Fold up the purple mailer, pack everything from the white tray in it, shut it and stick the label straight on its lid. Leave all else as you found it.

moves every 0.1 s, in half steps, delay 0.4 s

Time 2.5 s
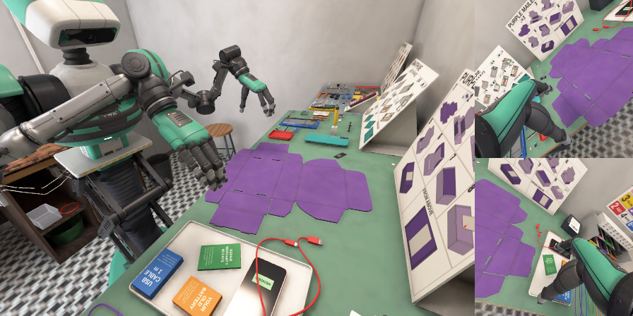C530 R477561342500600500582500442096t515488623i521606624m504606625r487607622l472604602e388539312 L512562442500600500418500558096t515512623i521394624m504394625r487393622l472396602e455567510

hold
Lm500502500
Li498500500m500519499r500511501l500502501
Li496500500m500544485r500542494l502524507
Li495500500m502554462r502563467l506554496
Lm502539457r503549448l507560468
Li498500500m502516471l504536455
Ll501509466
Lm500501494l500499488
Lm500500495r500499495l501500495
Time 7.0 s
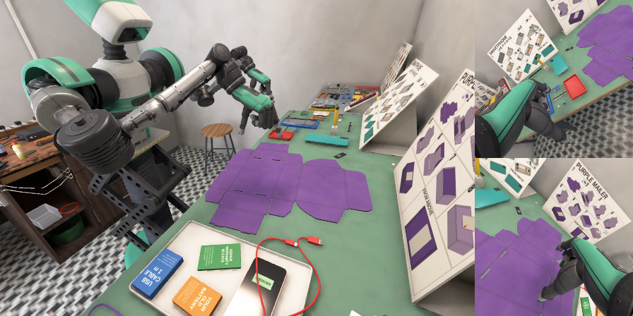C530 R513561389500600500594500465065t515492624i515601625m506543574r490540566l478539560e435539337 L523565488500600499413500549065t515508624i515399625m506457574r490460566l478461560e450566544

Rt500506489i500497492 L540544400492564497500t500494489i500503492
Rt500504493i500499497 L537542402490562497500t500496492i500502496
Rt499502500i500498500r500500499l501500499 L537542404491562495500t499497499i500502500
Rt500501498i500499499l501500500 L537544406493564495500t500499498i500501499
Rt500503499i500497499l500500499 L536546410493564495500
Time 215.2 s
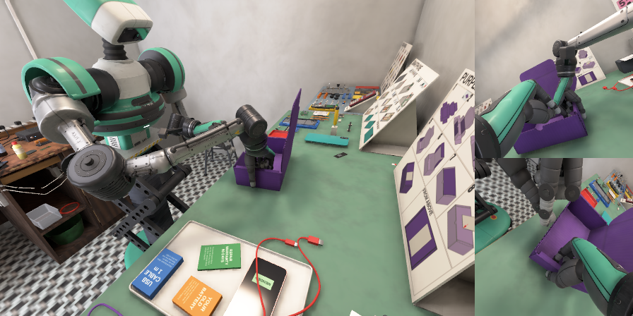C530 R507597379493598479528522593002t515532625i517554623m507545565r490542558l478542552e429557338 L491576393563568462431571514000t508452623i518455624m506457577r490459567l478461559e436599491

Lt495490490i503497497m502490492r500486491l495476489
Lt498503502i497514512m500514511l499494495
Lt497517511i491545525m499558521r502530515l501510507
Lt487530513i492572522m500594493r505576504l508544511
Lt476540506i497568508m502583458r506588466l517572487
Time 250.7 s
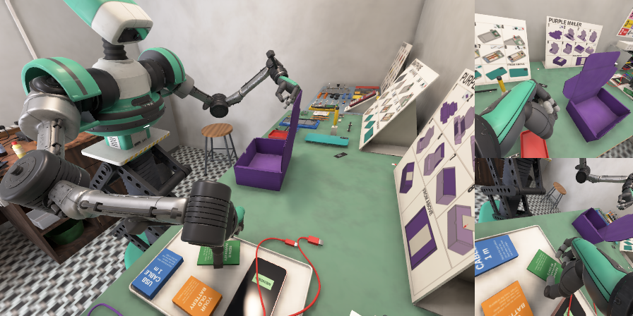C530 R486595321500600500498500600026t515519609i516575610m506545564r490543557l478541552e413552324 L542562451465571439414500550000t521456581i517452624m506457575r490460567l478462560e471574514

Rt500498500i500502501m500500503r500499502l500500502
R496484503500504500500r500499503l500500502
R489464509500508500500i499503501m500500503l500500502
R489462509r500500501l500500501
R493480505
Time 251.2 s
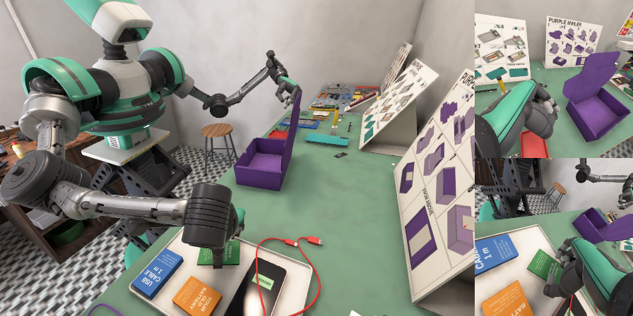C530 R486596321500600500498500600021t517522606i517572606m506544570r490541562l479540556e414552324 L542562451465571439414500550000t521456581i517452624m506457575r490460567l478462560e471574514

R500494502500500500500
hold
hold
Ri500501501
Rt501497505i499505507
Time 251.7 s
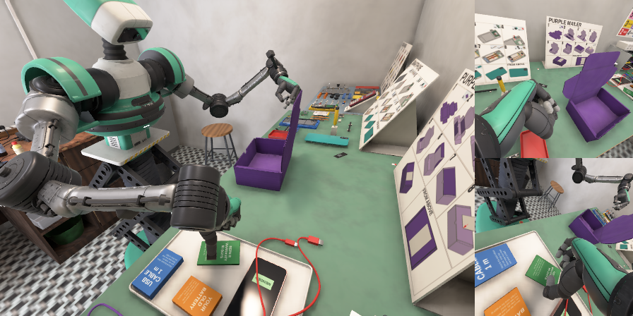C530 R484590322500600500502500600026t516518607i516575608m506544574r490540566l478539559e410551323 L542562451465571439414500550000t521456581i517452624m506457575r490460567l478462560e471574514

Rt502488514i498515515
Rt500479516i499524514
Rt496475510i501522507
Rt500482503
Rt500492500
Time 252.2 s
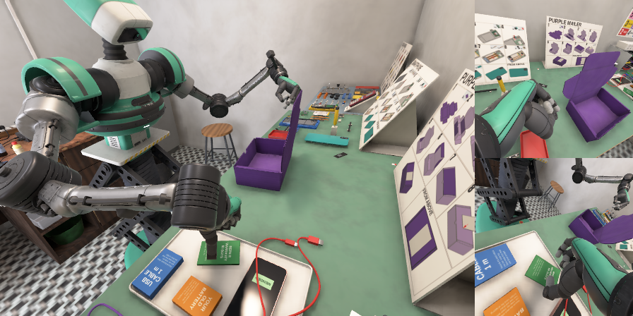C530 R484590322500600500502500600031t517516610i515580613m506544574r490540566l478539559e410551323 L542562451465571439414500550000t521456581i517452624m506457575r490460567l478462560e471574514

Rt500497499i500501500
hold
Rt499504501i500497501
R500502500t499510501i499492501
R500506500t499515501i499488501
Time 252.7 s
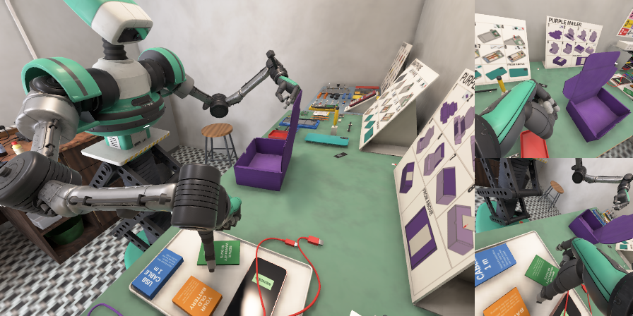C530 R484590322500600500502500600071t517489623i516605624m506544574r490540566l478539559e410551323 L542562451465571439414500550000t521456581i517452624m506457575r490460567l478462560e471574514

R500508500t500513500i500490500
R500510500t500505500i500494499
R500518500t500502500i500502499
R498528500t500508500i500498500m500500499r500500499
R498528502t500503500m500500501r500501500
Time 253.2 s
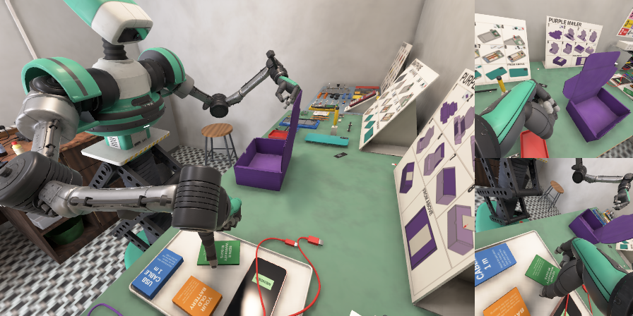C530 R484591322500600500502500600052t515501624i515593627m506544574r490540566l478539559e411551323 L542562451465571439414500550000t521456581i517452624m506457575r490460567l478462560e471574514

R500522500t500501500i500496500m500500501
R500514500t500503500i500497500m500500499
R500514500498502500500t500509500i500492500m500500497r500500498l501500498
Rt500499500i500498500m500500499r500499500l501500500
Ri500498500m500500501
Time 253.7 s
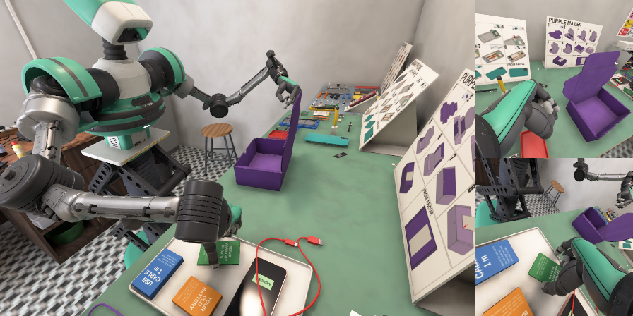C530 R484595322500600501502499600043t515508624i515589626m506544574r490540566l478539560e410553323 L542562451465571439414500550000t521456581i517452624m506457575r490460567l478462560e471574514

R500508498i500499500r500500501l500500501
R499500496t499490500i500504500
R499488496t499489500i500505500
R499486494t499491500
R499496494500502500500t500499500
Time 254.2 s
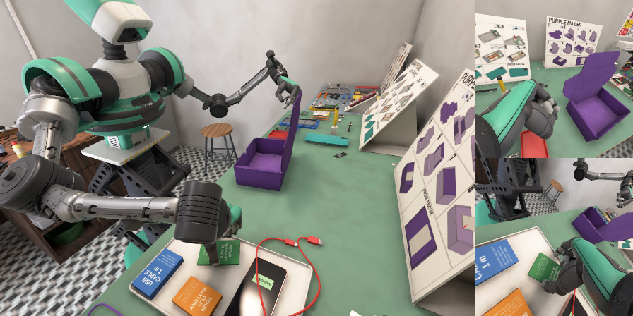C530 R484596323500600500502500600037t516512624i515585625m506544574r490540566l479539559e410554323 L542562451465571439414500550000t521456581i517452624m506457575r490460567l478462560e471574514

R499510494t500503500i500499500
R501516496500502500500i500499500
R500512498
R500506500
hold
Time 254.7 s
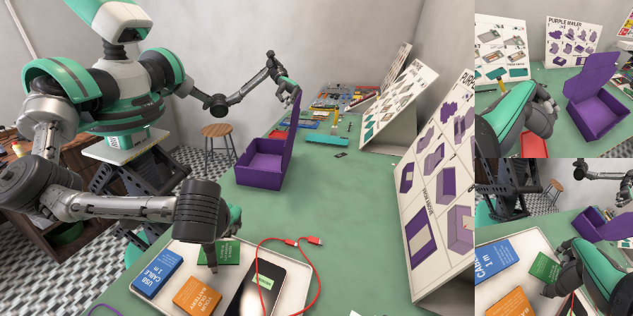C530 R484595321500600500503500600050t515502624i515589625m506544574r490540566l479539560e410553323 L542562451465571439414500550000t521456581i517452624m506457575r490460567l478462560e471574514

Rt501501500
hold
Rt500504500i500495500
Rt500509500i500490500
Rt500512500i500488500
Rt500511500i500494500
R498506500t500503500i500495500
Rt501500500i501496500
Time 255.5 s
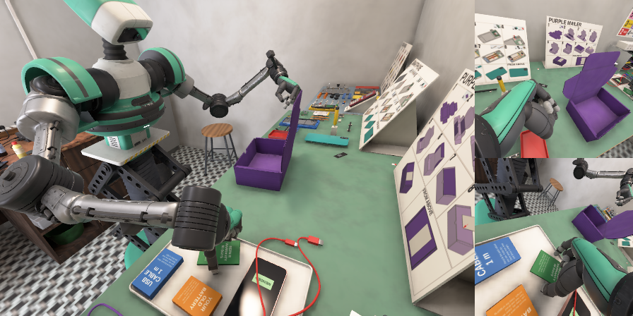C530 R484597321500600500504500600045t515506624i515587625m506544574r490540566l479539560e410553323 L542562451465571439414500550000t521456581i517452624m506457575r490460567l478462560e471574514

R500506498t501504500i501492500m500500498r500500498l500500498
R500508498m500500497r500500497
Rt500507499i501491499m500500497r500500497l500500497
Rm500500497r500500497
Rt500507499m500500497r500501498l501501498
Rr500501498
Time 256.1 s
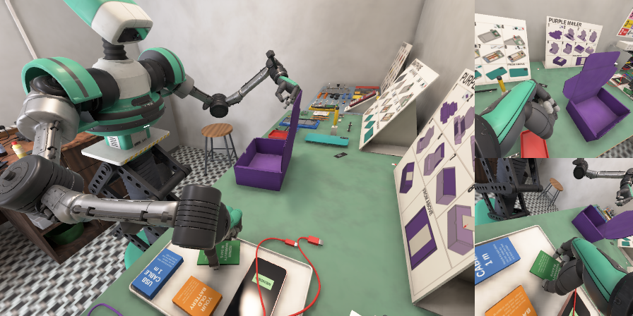C530 R484597321500600500504500600033t515513625i515579625m506544573r490540565l479539558e410554323 L542562451465571439414500550000t521456581i517452624m506457575r490460567l478462560e471574514

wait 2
R498504498
R498502498
R500496498
R500492498
R498486498
R498482500t500506500i500494500m500500499l500500499
R498478500t500506500i500493500m500501498r500501498l500500498
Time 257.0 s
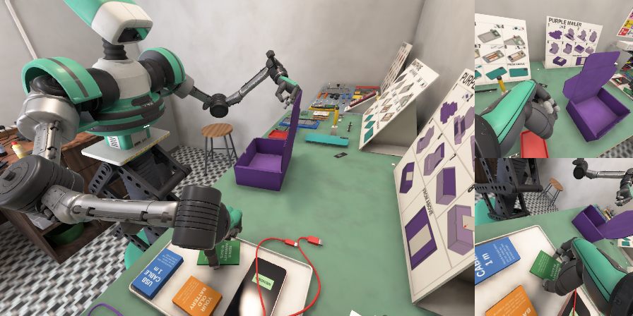C530 R484597321500600500504500600032t515514624i515578625m506544568r490541561l479540555e410554323 L542562451464571439414500550000t521456581i517452624m506457575r490460567l478462560e471574514

R500480500t500497501i500506501m500500506r500500503l500499502
R500484500m500500504
R500506502
Rm500500503r500500502l500500502
Rr500500502
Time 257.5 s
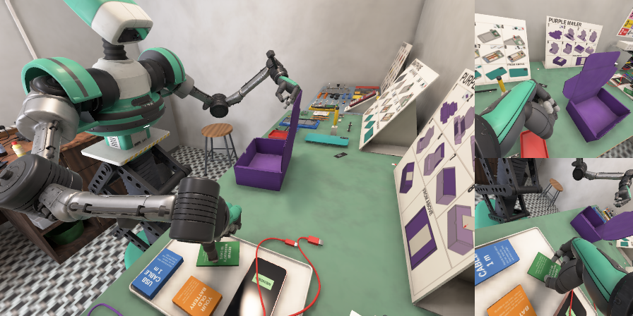C530 R484593321500600500504500600018t515523624i515568625m506544567r490541560l479540554e410553323 L542562451464571439414500550000t521456581i517452624m506457575r490460567l478462560e471574514

Rl500500502
R500498500r500499501
R500490500500510500500t500496500i500505500r500499501
R498474500500528500500t500490500i500510500
R498468498500546500500t500485500i500514500
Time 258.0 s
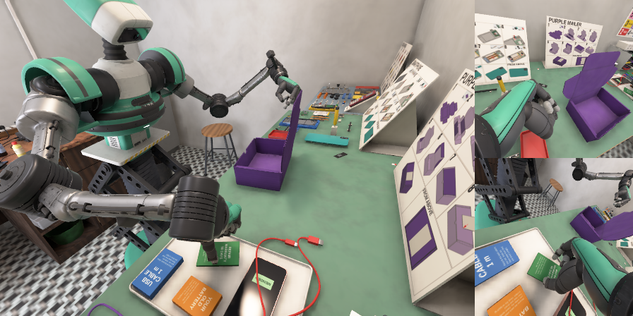C530 R484593321500600500504500600027t515518625i515576625m506544574r490541565l479539558e410553323 L542562451464571439414500550000t521456581i517452624m506457575r490460567l478462560e471574514

R498480500500558500500t500483500i500516500
R500492500500564500500t500484499i500513500
R500498500500566498500i500510499
R500498500500566498500
R500500500500566498500
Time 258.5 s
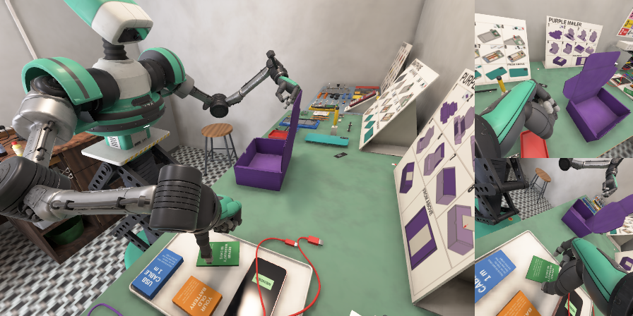C530 R484589321500600500525500597046t515505625i515589626m506544575r490540566l479539559e405552321 L542562451464571439414500550000t521456581i517452624m506457575r490460567l478462560e471574514

R500500500502566500500e439480488
R500498500502566500500
R500498500500566500500
R502498500500566498500
R502498500500566498500
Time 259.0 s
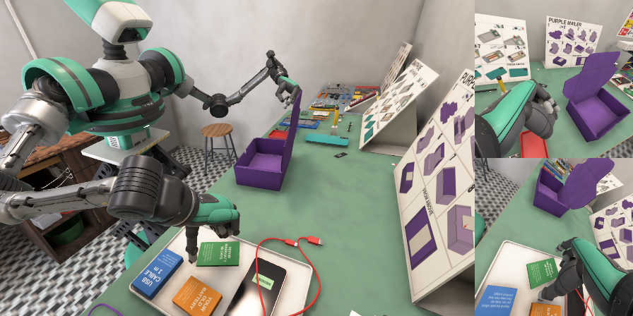C530 R484588321500600499574501568066t515492624i515602625m506544575r490540566l479539559e389553317 L542562451464571439414500550000t521456581i517452624m506457575r490460567l478462560e471574514

R502498500500566498500
R500498500500554500500
R500500500500530500500
hold
hold
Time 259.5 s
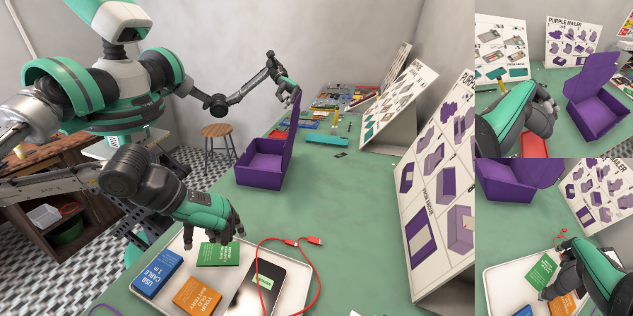C530 R485588321500600500599500517066t515492624i515602625m506544575r490540566l479539559e378547315 L542562451464571439414500550000t521456581i517452624m506457575r490460567l478462560e471574514

hold
R502522502500500500500
R502542502
R502546502
R502532500500502500500
R500522500
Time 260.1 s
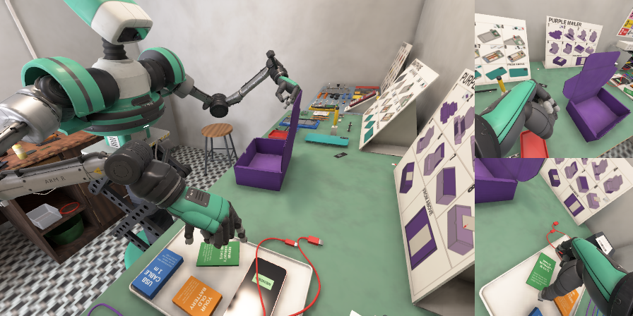C530 R485588321500600500600500498066t515492624i515602625m506544575r490540566l479539559e376546315 L542562451464571439414500550000t521456581i517452624m506457575r490460567l478462560e471574514

R500518502
hold
hold
R498506500
Rt501508501i500492501
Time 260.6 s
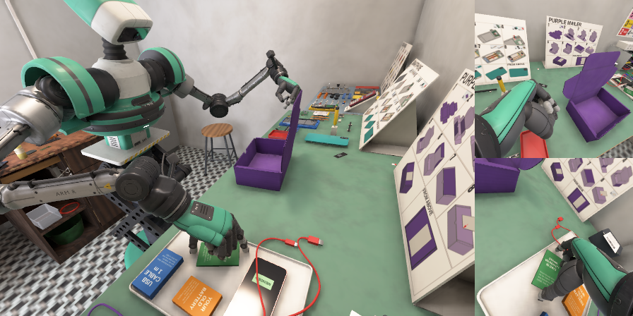C530 R485597321500600500600500497066t515492624i515602625m506544575r490540566l479539559e377548316 L542562451464571439414500550000t521456581i517452624m506457575r490460567l478462560e471574514

Rt500508501
R500506500
R500508500t500507500i500493500
R500510500
Rt500504501i500496501
R498512500t501511501i501489501m500500498r500500499l500500499
Rt501518501i501483501m500500497r500500497l501500497
